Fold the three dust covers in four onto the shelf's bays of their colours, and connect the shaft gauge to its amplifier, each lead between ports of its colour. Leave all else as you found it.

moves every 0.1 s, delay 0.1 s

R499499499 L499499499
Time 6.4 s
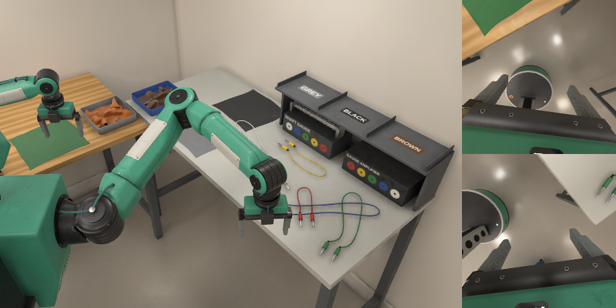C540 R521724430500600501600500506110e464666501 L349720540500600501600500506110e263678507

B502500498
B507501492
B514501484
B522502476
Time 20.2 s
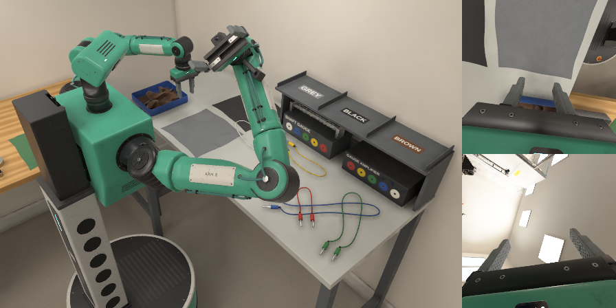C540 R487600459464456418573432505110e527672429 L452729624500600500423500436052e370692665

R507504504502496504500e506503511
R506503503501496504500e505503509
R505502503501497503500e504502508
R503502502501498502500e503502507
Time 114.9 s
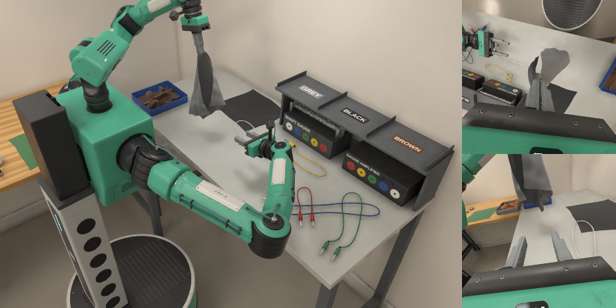C540 R508728551438521576577500563046e524710418 L473665592517597480436526572002e396657648

hold
R498499500
hold
L498500500500501500500
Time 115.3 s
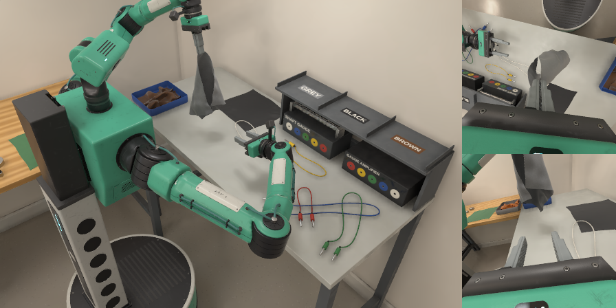C540 R507728551438521576577500564046e524710418 L473665592517597480436526572002e396657648

R496499502500499500500 L498500500500502499500
R494498505500498500497 L498499500500504499500
R489496508500496500500 L498499501501507499500
R485495511500495501500 L499499501502510498500e502501499
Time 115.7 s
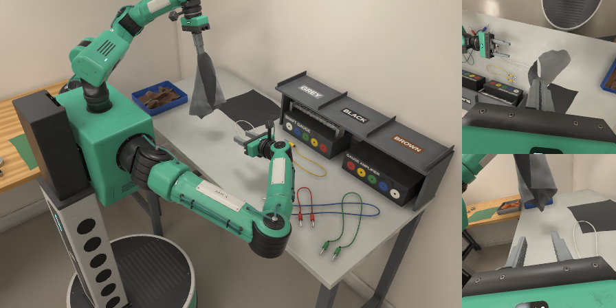C540 R506728552437521575576500565043e525710419 L473665592517597480438526574002e396658649

R483495514501494501500e509515520 L499499500502511497500
R482494514501494500500e508519521 L498499500502512497500
R481495514500493500500 L498499500502512497500e499499500
R481494514500493501500 L498499499502512497500e495493499
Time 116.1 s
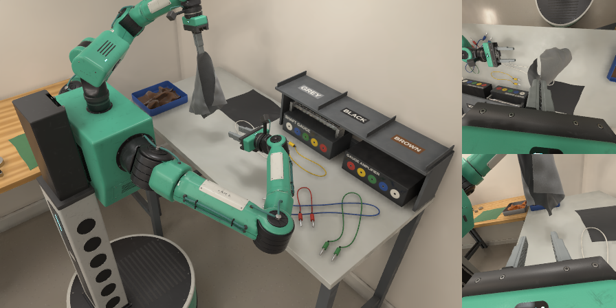C540 R500727557431520569571500571043e528715426 L473665593517597480451526583002e397658649

R482494514501494501500e508512525 L498499500502512497500
R481494514501494500497e506517524 L498499500502513497500
R482495515501494500500 L499500500502513498500
R482495515501493501500 L498500500502512498500
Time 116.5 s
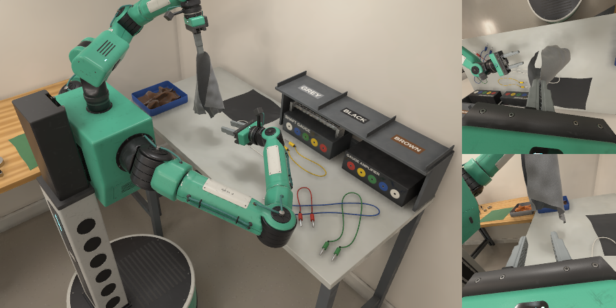C540 R493724563424519562564500577040e531721435 L473665592517597480468524592002e396657648

R482494513500493501500 L498500500502512497500
R483494512500494500500 L498499500502511497500e501502500
R487496510500496500500 L498498500501509498500
R491497506500497500500 L498498500501506499500
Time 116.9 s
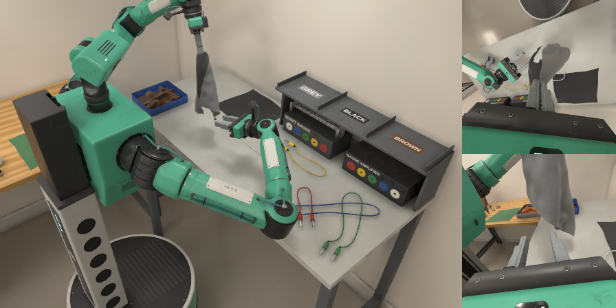C540 R486723569418518555556500583040e533724445 L473665592517597480485522596002e397658649

R495498503
hold
hold
hold
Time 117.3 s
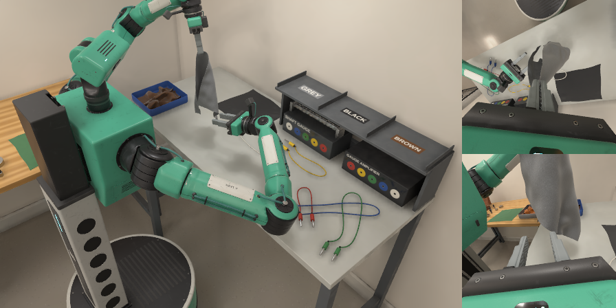C540 R484722571417518553554500584040e534725449 L473665593516597480490521597002e397658649

hold
hold
hold
hold
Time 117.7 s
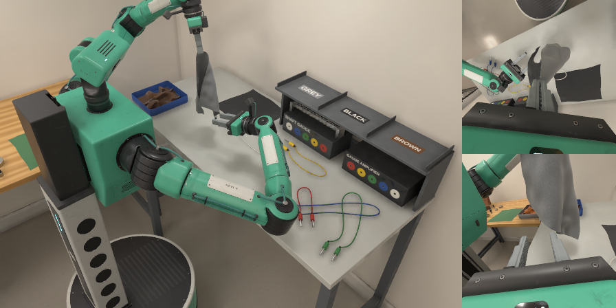C540 R484722571417518553554500584040e534725449 L473665592516597480490522597002e397658649

hold
hold
hold
hold
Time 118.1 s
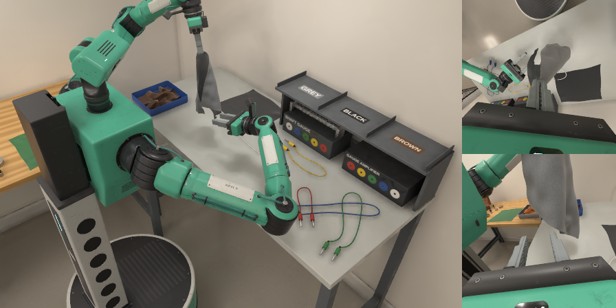C540 R484722571417518553554500584040e534725448 L473665592516597480490522597002e397658649

hold
hold
hold
hold
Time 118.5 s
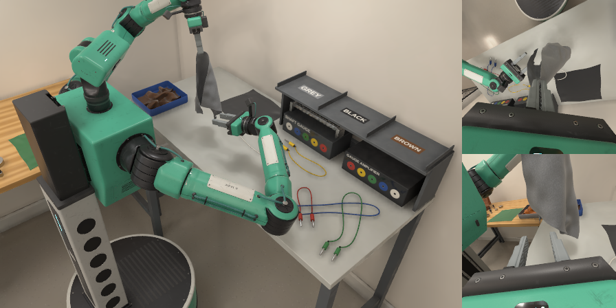C540 R484722571417518553554500584040e534725448 L473665592516597480490522597002e397658649

hold
hold
hold
hold
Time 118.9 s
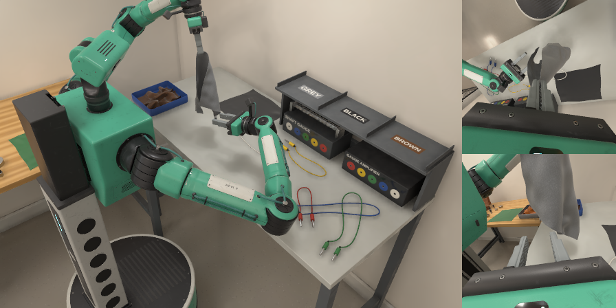C540 R484722571417518553554500584040e534725448 L473665592516597480490522597002e397658649

hold
hold
hold
hold
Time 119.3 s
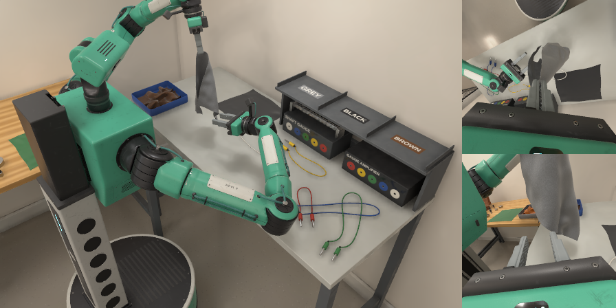C540 R484722571417518553554500584040e534725448 L473665592516597480490522597002e397658649

R496500501501501501500
R493501503502502502500
R488502505503503504500e495519503
R484503508504504505500e492527504
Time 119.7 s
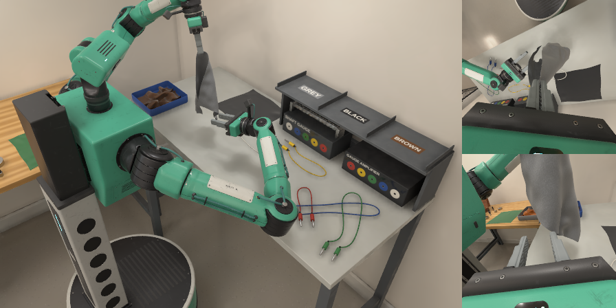C540 R482722571418515555555500583040e534726448 L473665592516597480490522597002e397658649

R482504510503504505500
R481502511502503503500
R481500512501502502500
R481499513
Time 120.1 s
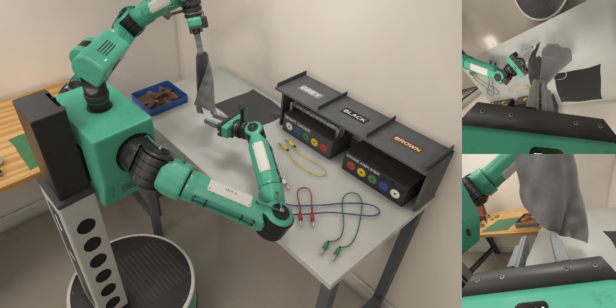C540 R475724576420508559559500581040e531734451 L473665592516597480490521597002e397658649

R482499513
R482498513
R483498512
R484498511e503499516
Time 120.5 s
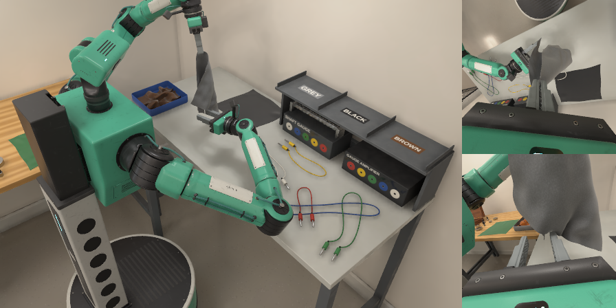C540 R468723581420507559559500580040e532736457 L473665593516597480490522597002e397658649

R487499509e503498513
R491499506
R495499502
hold
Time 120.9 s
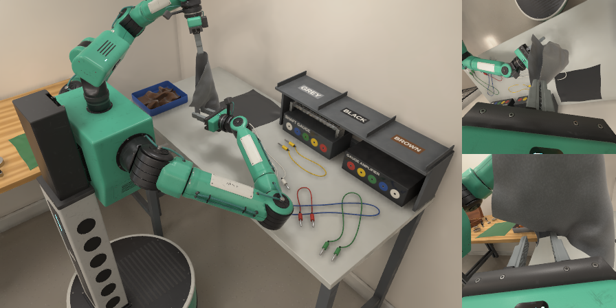C540 R463723584420507559560500580040e533736463 L473665593516597480490522597002e397658648

hold
hold
hold
hold
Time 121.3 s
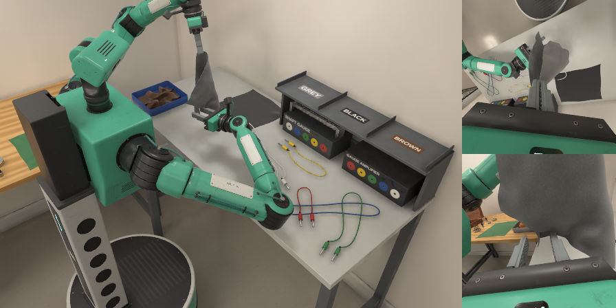C540 R463723584420507559560500580040e533736463 L473665593516597480490522597002e397658648

hold
hold
hold
hold
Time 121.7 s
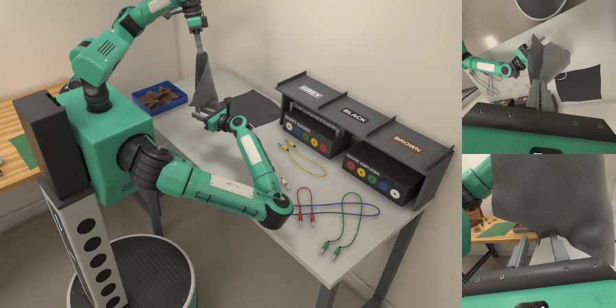C540 R463723584420507559560500580040e533736463 L473665593516597480490522597002e397658648

hold
hold
hold
hold
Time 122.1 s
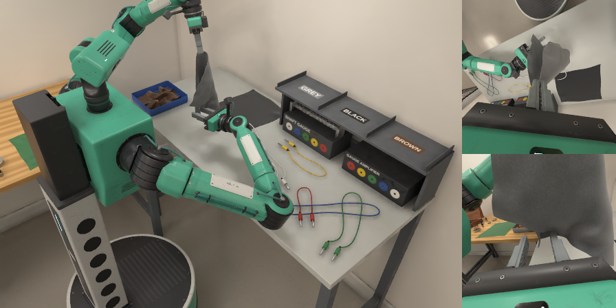C540 R463723584420507559560500580040e533736463 L473665593516597480490522597002e397658648

hold
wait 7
R498500501500500500480
R497500501500500500460
R497499501
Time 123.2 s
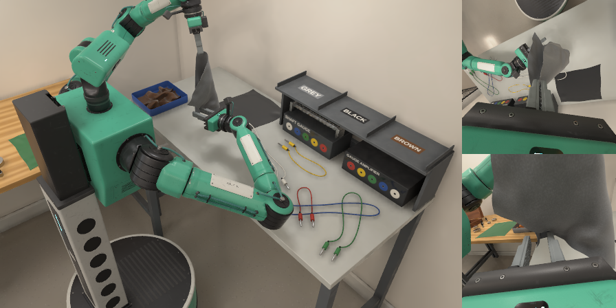C540 R463723585420507559560500580019e533736463 L473665593516597480490522597002e397658648

hold
hold
hold
hold
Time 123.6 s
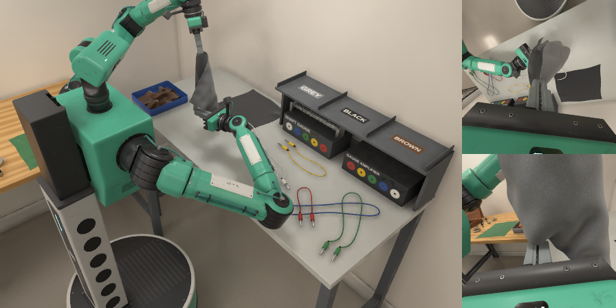C540 R463723585420507559560500580002e533736464 L473665593516597480490522597002e397658648

hold
hold
hold
hold
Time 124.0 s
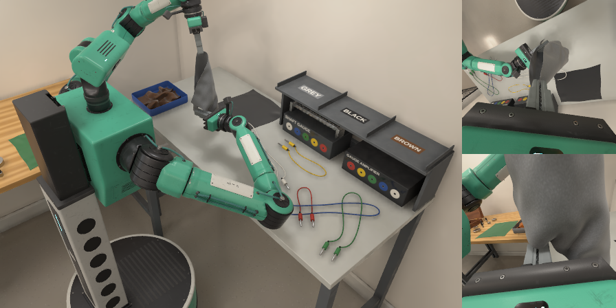C540 R463723585420507559560500580002e533736464 L473665593516597480490522597002e397658648

R500499499500500499500 L498500501500498500500
R502497498499501497500 L497501503499495501500
R504495497497502496500 L495502506498491501500
R506494497495502495500 L493504508498488502500
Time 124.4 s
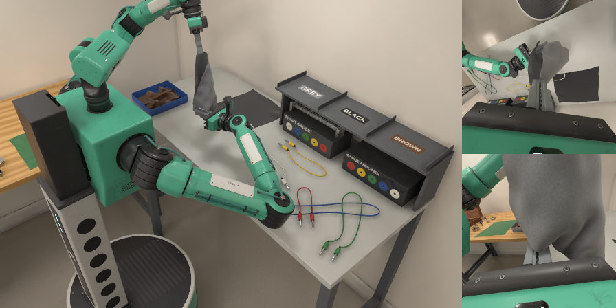C540 R464722584421509560560500580002e533735463 L473666593516597480485522596002e397658649

R508494496494502494500 L493505509498487503500
R508493496494502493500 L493505510498486503500
R508493495495502493500 L493504510498485503500e487499505
R508492495495502493500 L492504510497484503500
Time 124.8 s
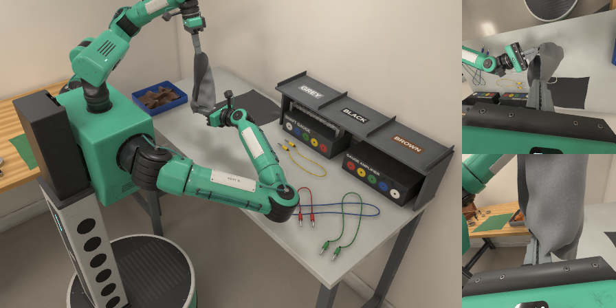C540 R467720583424521561563501578002e536725461 L470668598517597480466525591002e393660651

R508492495494502493500 L492504510497485503500
R509492496494502493500e505474496 L493505510497485503500
R509493496494502493500 L494505511498485504500
R509492496494502493500 L493505511498484504500
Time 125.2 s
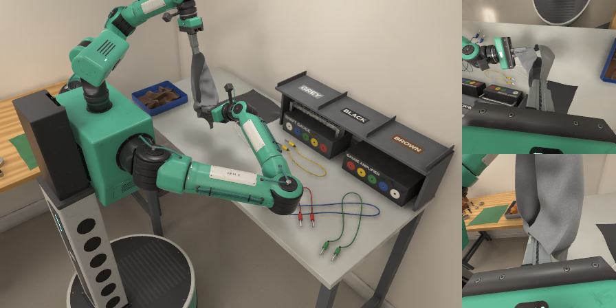C540 R472718581429534561565500576002e538715459 L468670602517596480445526579002e387660653

R508492497494502493500 L494504510498485503500
R509491499494503494500 L495504511498485503500
R509490501494503494500 L496505512498485503500e490501503
R509490503494502493500 L497506513497485503500e490501503
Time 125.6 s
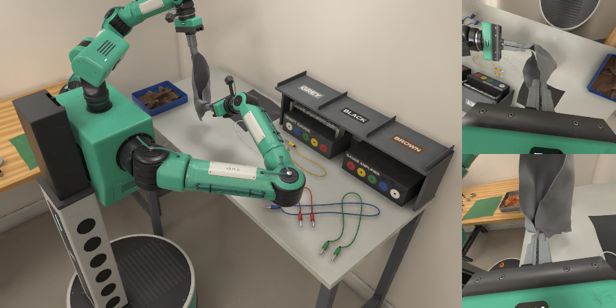C540 R476715580435546561568501573002e539705459 L466672607516597480428525564002e383661655

R509490504493501493500 L498505513497485503500
R509490505493502493500 L498505513498484503500
R509490505493502493500 L498505513498484503500
R509489504493502493500 L498505512498485503500
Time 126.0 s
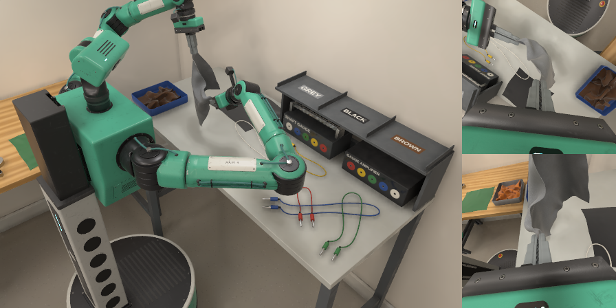C540 R480711582442558557570500571002e540697462 L465675613517597480414524545002e379661656

R509489504493501494500 L498506513497485503500
R510490504493502494500e499480512 L498506513497485503500
R509490504493502493500 L498505513498485503500
R509489503494502493500 L498505512498484503500e494499501
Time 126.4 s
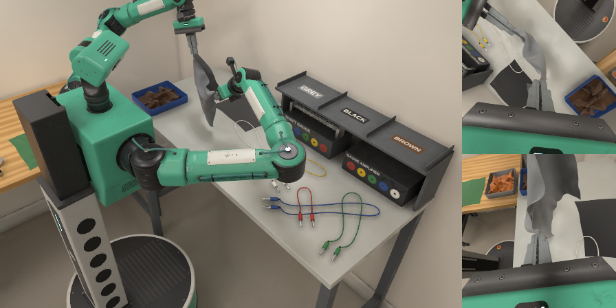C540 R485707584449569552572501569002e540689467 L465678618517596480405521524002e376662657

R509489503494502493500 L498505512498485503500e494499501
R509490503493502493500 L499505513498485503500e495500501
R510490505493502494500 L499506514498485503500
R510490506493501494500 L500506514497485503500
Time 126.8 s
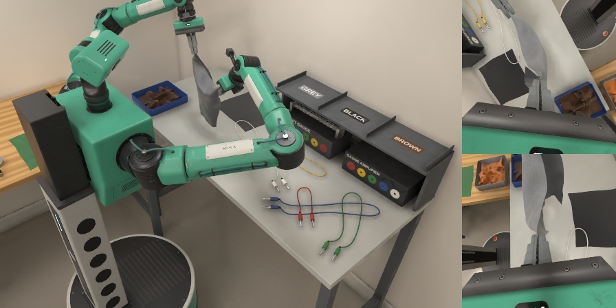C540 R489703586458578546574500567002e539681472 L464680624517597480402517502002e373662658

R510490507493501494500 L501507514497485503500
R511491509493501493500 L503508515498484503500
R512491511493501494500 L503509516498484503500
R512492512493501494500 L504509516497485503500
